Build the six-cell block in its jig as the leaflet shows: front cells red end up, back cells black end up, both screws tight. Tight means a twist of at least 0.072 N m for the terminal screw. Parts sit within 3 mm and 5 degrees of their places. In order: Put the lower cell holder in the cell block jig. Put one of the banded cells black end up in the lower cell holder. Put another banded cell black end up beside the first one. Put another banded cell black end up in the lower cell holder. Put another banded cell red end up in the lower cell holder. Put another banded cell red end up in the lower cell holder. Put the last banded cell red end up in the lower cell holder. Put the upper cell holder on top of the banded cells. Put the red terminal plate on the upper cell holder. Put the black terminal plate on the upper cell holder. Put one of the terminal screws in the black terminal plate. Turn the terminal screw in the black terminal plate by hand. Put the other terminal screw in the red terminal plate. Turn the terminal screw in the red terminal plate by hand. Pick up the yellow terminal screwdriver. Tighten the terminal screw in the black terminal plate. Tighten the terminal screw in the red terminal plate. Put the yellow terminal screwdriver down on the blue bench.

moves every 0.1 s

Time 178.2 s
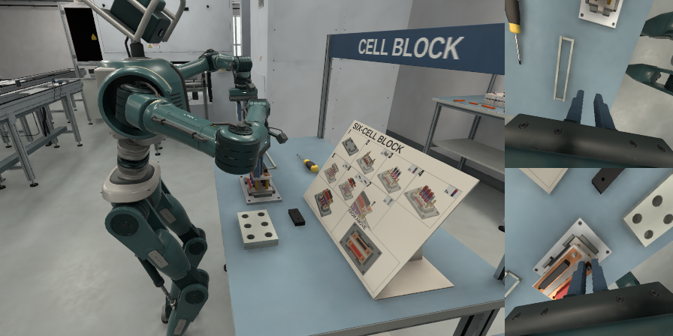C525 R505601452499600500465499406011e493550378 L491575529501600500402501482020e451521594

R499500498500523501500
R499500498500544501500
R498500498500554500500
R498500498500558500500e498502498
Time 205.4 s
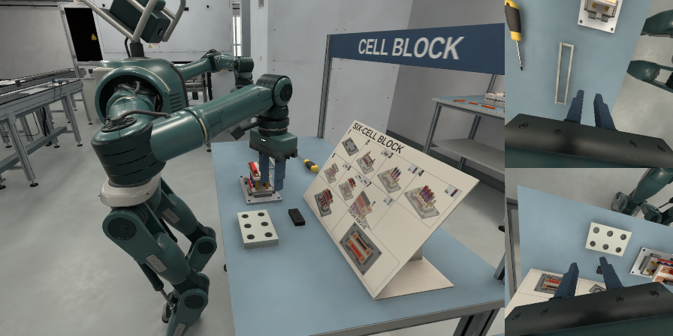C525 R511578389500600500440500580039e455538344 L494575524501600500401501485020e454520591

B503474462
B503470456
B502469453
B502470453
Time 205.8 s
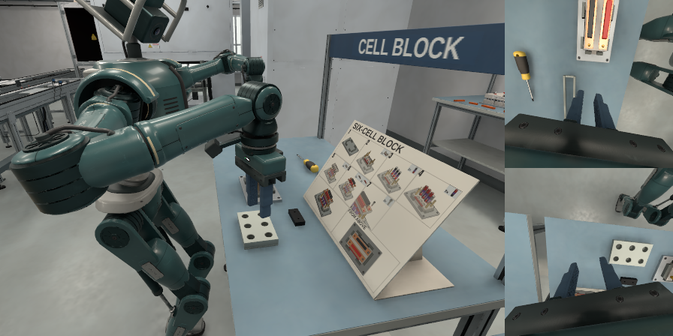C525 R502578362501600501452500588039e441538326 L503575498501600500400501499020e472520571

B502473458
B502478466
B501484475
B501492487
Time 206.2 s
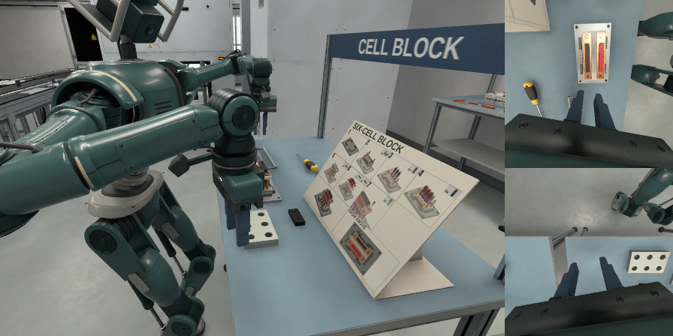C525 R493578345501600501460499592039e428538314 L507575480501600500400501508020e485520554

hold
hold
hold
hold
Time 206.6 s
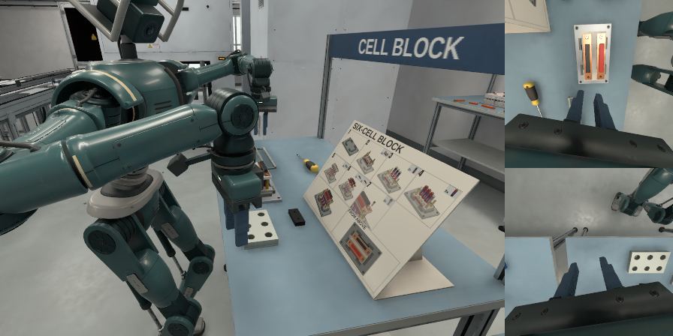C525 R493578345501600501460500592039e427538313 L507575481501600500400501508020e485520553

hold
hold
L501501501500500500534
L505503503502499500500
L511506506504499500500
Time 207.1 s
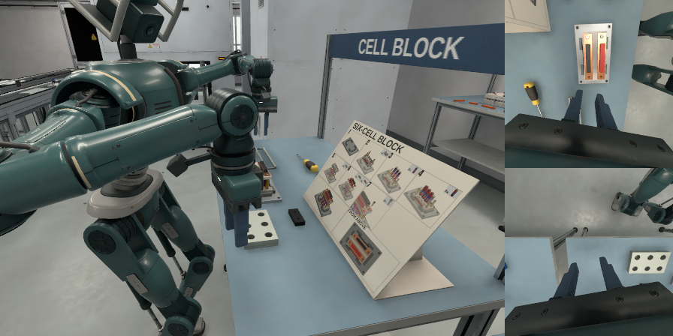C525 R493578345501600501460500592039e427538313 L508576481501600501400501507029e486521553

L522512511507498500500
L532518516510497499500
L538522520513496499500
L540523523514495499500
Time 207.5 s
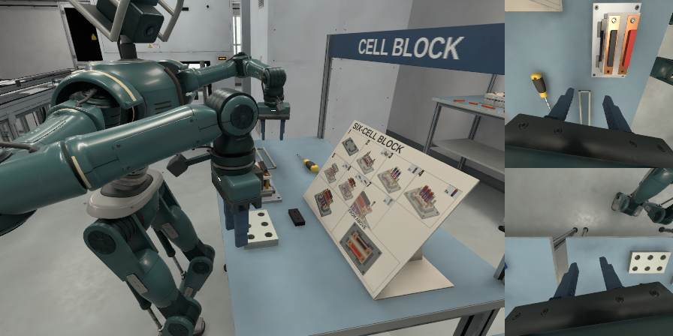C525 R493578345501600501460500592039e427538313 L521583488500599515400500503054e490523548

L542523524514495499500
L542523523514496500500
L543523522515496500500
L543523522515495500500
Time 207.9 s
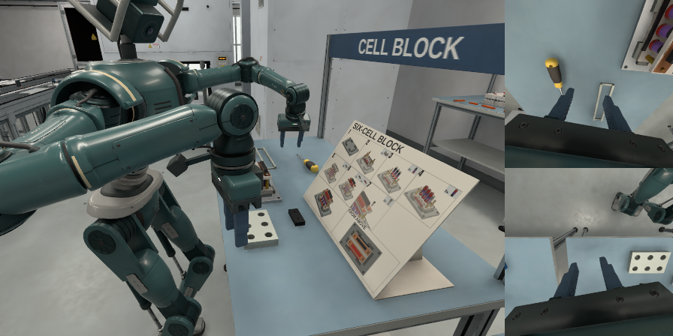C525 R493578345501600501460500592039e427538313 L539593498498593536400499496054e496527538

L541522522514495500500
L539521521513496500500
L533519517511497500500
L524516513509498499500
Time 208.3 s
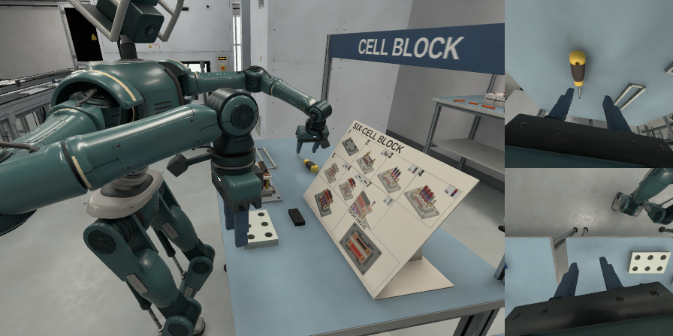C525 R493578345501600501460500592039e427538313 L555602507493585553401499489054e502534523

L514512507505499499500
L507509503
L502506501
L500504500
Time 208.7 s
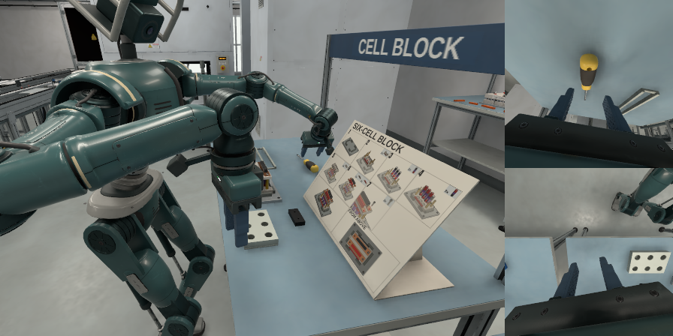C525 R493578345501600501460500592039e427538313 L559607510493582557401500488054e503538518

hold
hold
hold
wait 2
L502503500500498500500
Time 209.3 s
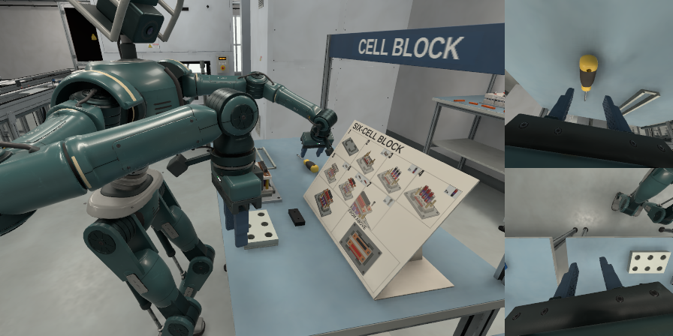C525 R493578345501600501460500592039e427538313 L559607510493582557401500488054e503538518

L504508501501497500500
L504517501501497500500
L504524502500497500500
L502526501
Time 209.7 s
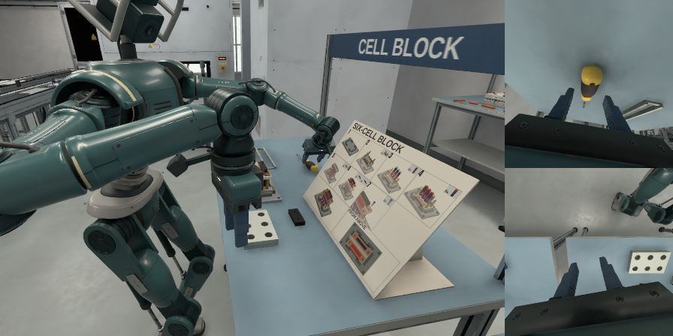C525 R493578345501600501460500592039e427538313 L561615510490582557402500483054e504543513

L501522500
L500514500
L500507500
hold
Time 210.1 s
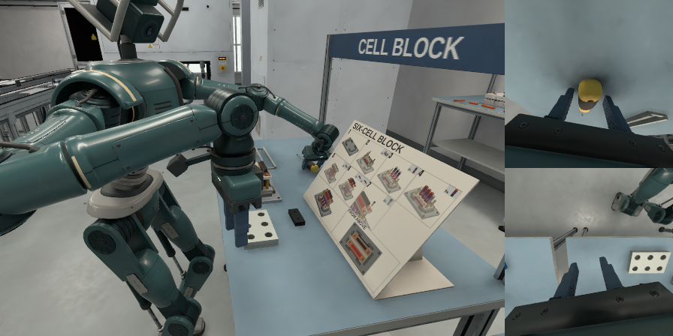C525 R493578345501600501460500592039e427538313 L561621510490582557401500483054e503548511

hold
L500500500500500500460
L500500500500500500460
L500500500500500500460
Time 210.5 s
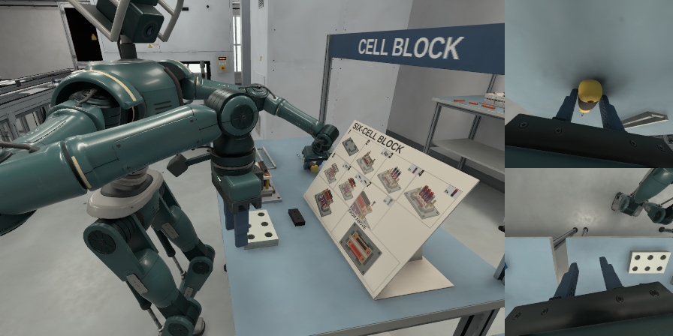C525 R493578345501600501460500592039e427538313 L561621510490582557401500483035e503548511

L500500500500500500460
hold
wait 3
L500496500
L500491499
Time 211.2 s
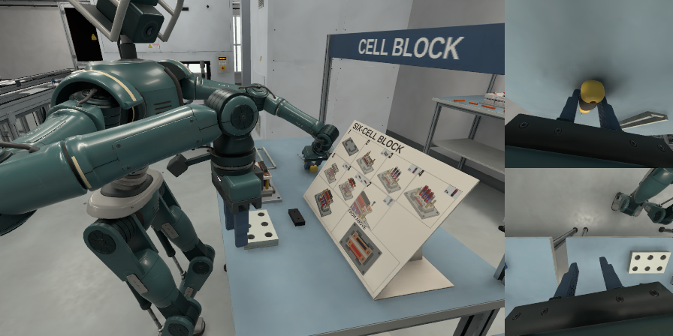C525 R493578345501600501460500592039e427538313 L561621510490582557401500483033e503548511

L498482497498500500500
L495476494496500499500
L489471487490500498500
L482470478484501498500e494471537
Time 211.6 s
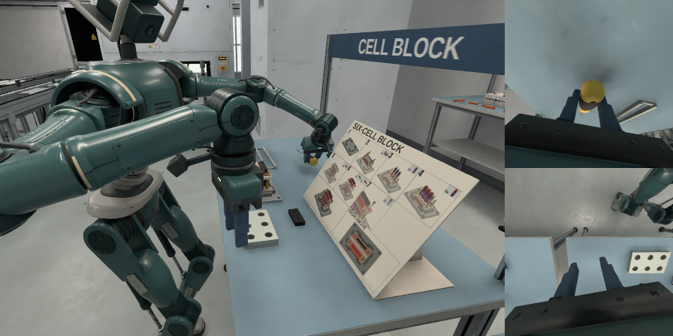C525 R493578345501600501460500592039e427538313 L559611507492586550401501483033e503540519

L477468471479501497500e489473541
L473468466475501497500e485479543
L472467464473501497500
L472465463473501497500
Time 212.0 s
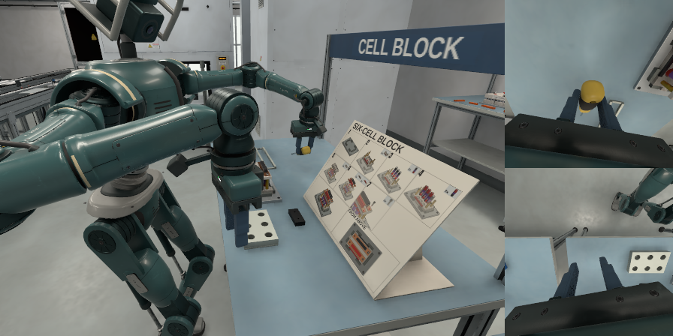C525 R493578345501600501460500592039e427537313 L548596493499599517401501485033e497530537

L471466463473502497500
L471465463473502497500
L472464463473501497500
L472462463474501498500
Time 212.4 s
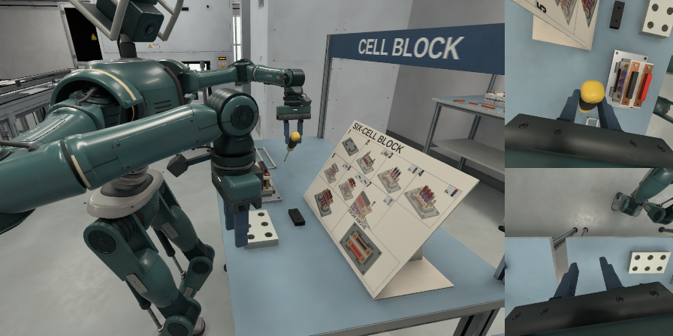C525 R493578345501600501460500592039e427537313 L537583478504598482401501487033e489529551

L472461464474502498500
L473460465475502498500
L474459468476501498500e488501513
L475458470476501498500e488499512
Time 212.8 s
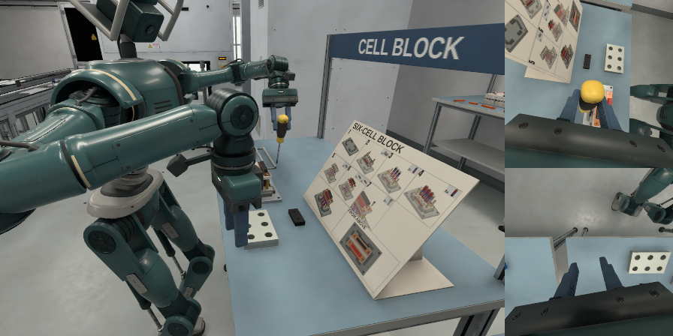C525 R493578345501600501460500592039e427538313 L523563461507582444401501489033e483530558

L477465473478502498500e491504509
L480477476481502499500
L487493484487501499500
L493505491493500499500
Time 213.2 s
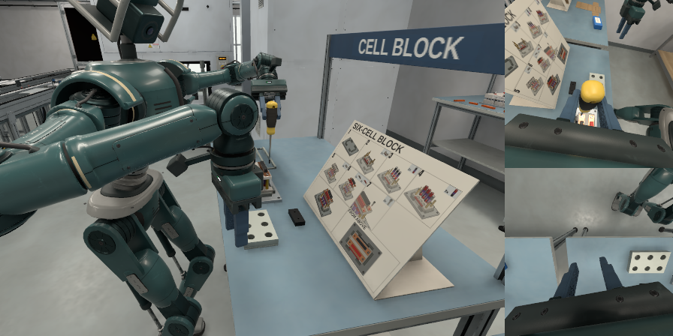C525 R493578345501600501460500592039e427538313 L515553452508565424400501491033e480532561

L497512496497500500500
L499514499
L500511500
L500507500
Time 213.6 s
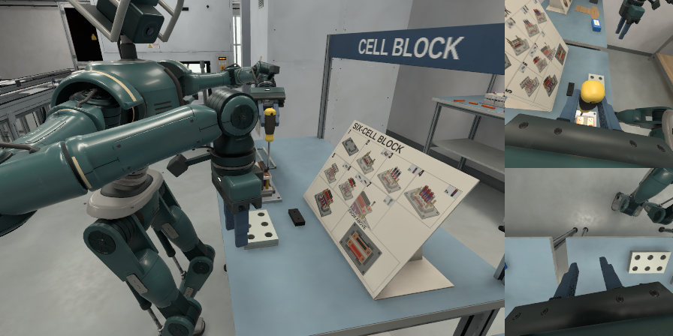C525 R493578345501600501460500592039e427538313 L514558450508562422400501491033e479535562

L500503500
L500501500
hold
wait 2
L499501501
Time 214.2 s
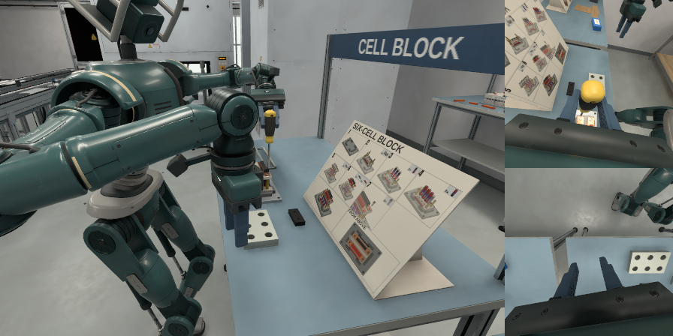C525 R493578345501600501460500592039e427538313 L514559450508562422400501491033e479536562

L499502503
L499503504499501500500
L499504504
L499505503500501500500
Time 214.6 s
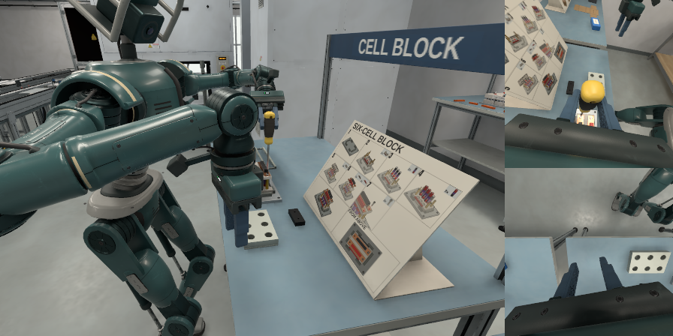C525 R493578345501600501460500592039e427538313 L514561452507561421400501492033e478537563

L499505502
L500504501
L500503500
L500503499500503500500
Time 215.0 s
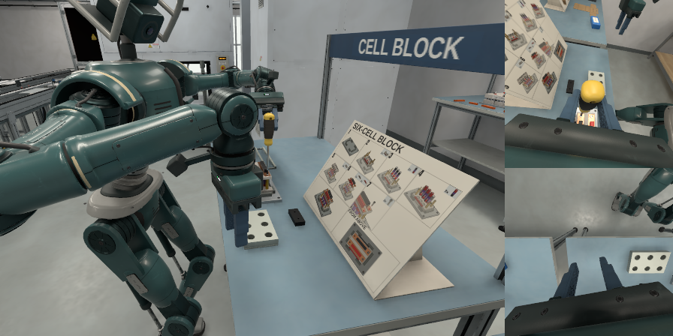C525 R493578345501600501460500592039e427538313 L514562452507562421400501492033e477537563

L500503499500507500500
L500501499500513500500
L499501499500517500500
L499501499500519500500
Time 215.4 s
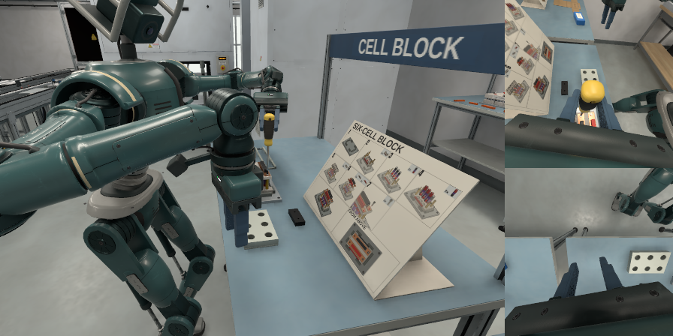C525 R493578345501600501460500592039e427538313 L513562452490562422401501513033e480539560

L499502500499520500500
L499502500499520500500
L499502500500520500500
L498501500500520500500e516499480
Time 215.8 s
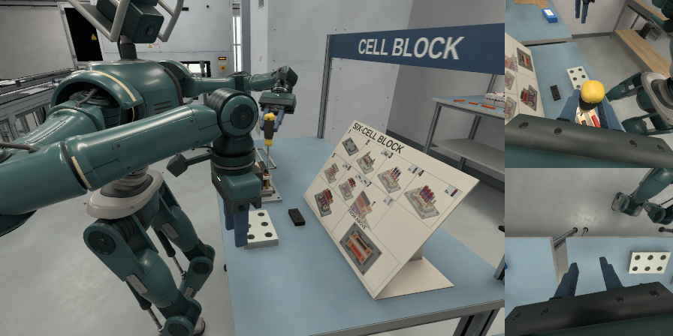C525 R493578345501600501460500592039e427538313 L513562452468561428409500541033e487542553

L498501500500521500500
L498501500500521500500
L499501500500521499500
L499501500500521499500
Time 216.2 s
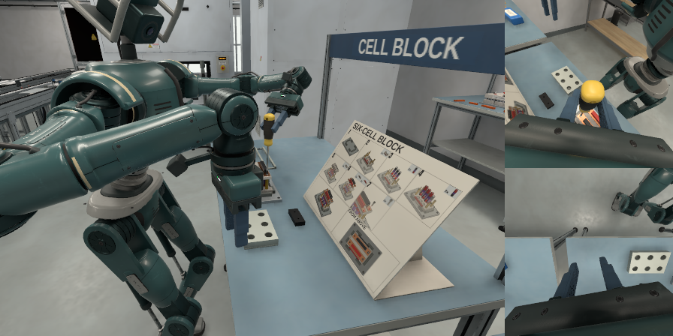C525 R493578345501600501460500592039e427538313 L512562452447561441426500567033e493542544

L499501501500520500500
L499501501499520500500
L499501501499521499500
L499501500500521499500
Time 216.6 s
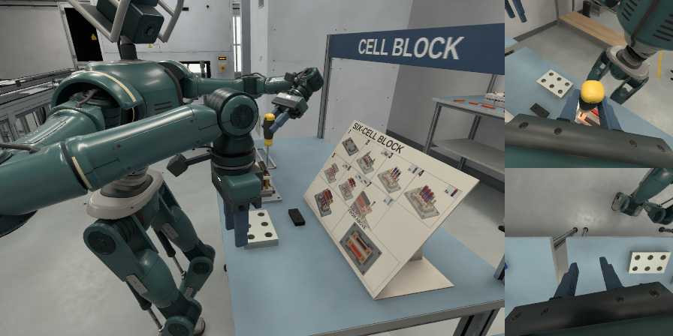C525 R493578345501600501460500592039e427538313 L511562452433561459448501586033e499542533

L499501500500520499500
L499501500500516499500
L500501500500510500500
L500499500499504500500
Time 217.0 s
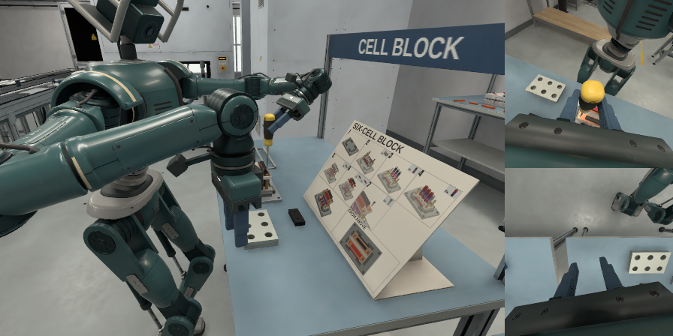C525 R493578345501600501460500592039e427538313 L511562452426561472464500593033e502541523

L500497500499499499500
L498494499499496499500
L497491498500494500500
L497493499500495500500
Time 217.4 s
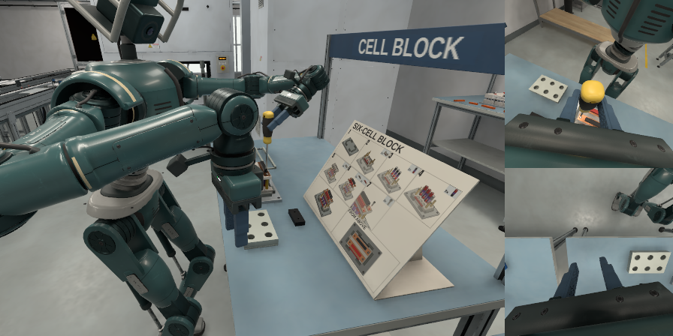C525 R493578345501600501460500592039e427538313 L510560451428562467459501591033e501540526

L498496499500497500500
hold
hold
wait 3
L499500499500496500500
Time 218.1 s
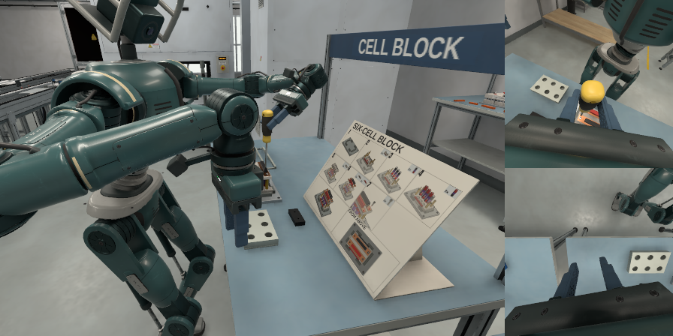C525 R493578345501600501460500592039e427538313 L509559451429562466457501590033e501540527

L497499499500492500500
L495498498500487500500e492498522
L495498497500481500500
L494498497500477500500
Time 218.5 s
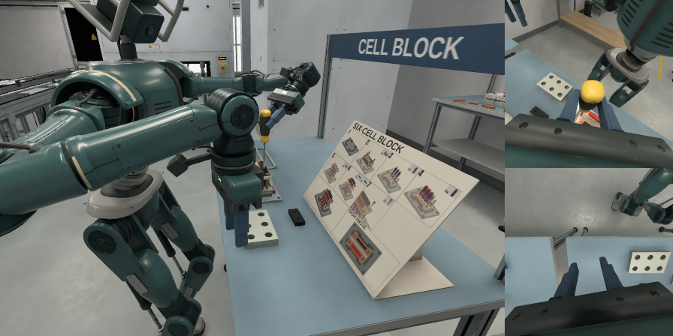C525 R493578345501600501460500592039e427538313 L508558450437562453440501580033e498540535

L493498497499476500500
L493499496499475500500
L494500497500475501500
L495501498500477501500
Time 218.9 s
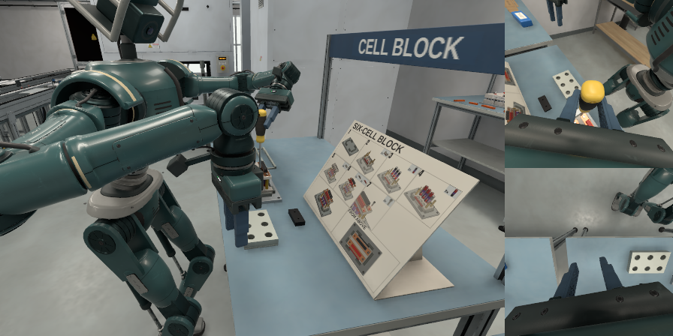C525 R493578345501600501460500592039e427538313 L505558449459562433415501552033e490540549

L495502498500479500500
L496501498500485500500
L497500499500491500500
L499501500500496500500
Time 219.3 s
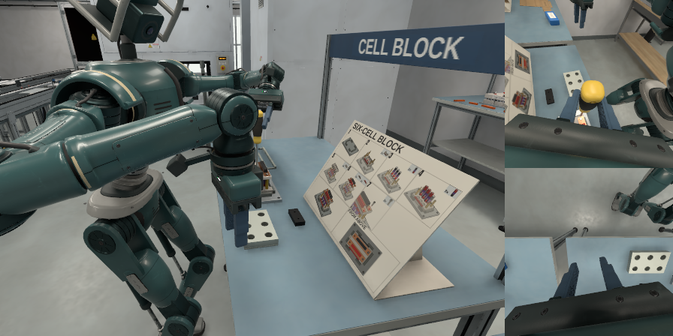C525 R493578345501600501460500592039e427538313 L504559448476562425405501531033e484539556

hold
hold
hold
hold
L500501501500498500500
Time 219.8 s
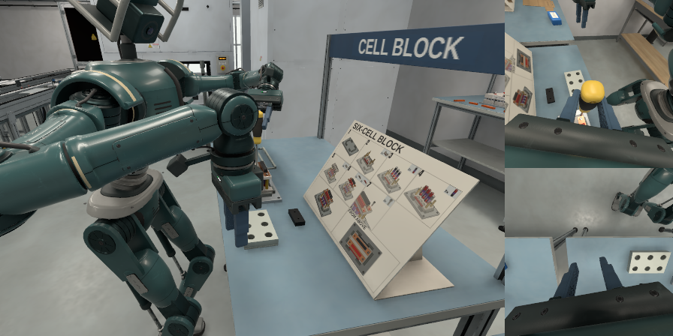C525 R493578345501600501460500592039e427538313 L504559448477562425404501530033e484539557

L500502503500496500500
L500502504500494500500
L500503504500493500500
L500505503500495500500e494497506
